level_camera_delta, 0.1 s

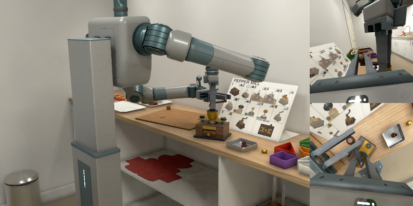R 285 440 1844, 1 100 0, -6 0 -100, 33. L 361 404 1872, 59 0 -80, -80 0 -59, 22. Base. Camera 607, -1 22 98, 100 3 0

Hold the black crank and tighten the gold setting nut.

R499501501501501501485 L500500500500500500487
